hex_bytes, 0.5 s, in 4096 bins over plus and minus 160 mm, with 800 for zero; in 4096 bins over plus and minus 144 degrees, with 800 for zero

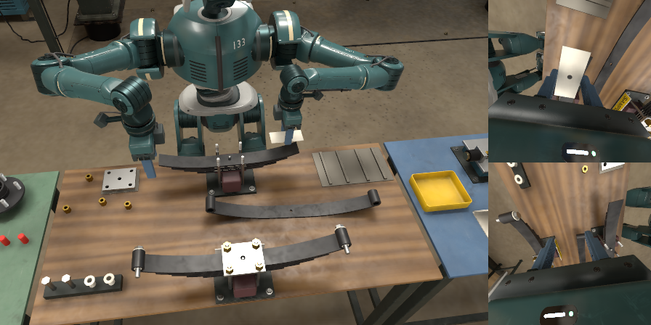R -217 690 568, 0 100 0, -12 0 99, 57. L 136 820 790, 0 100 0, 12 0 -99, 44. Base. Camera 1004, 1 77 64, 100 -1 0

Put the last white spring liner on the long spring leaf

8008008008008008007B8257895739800800800AFA800800800
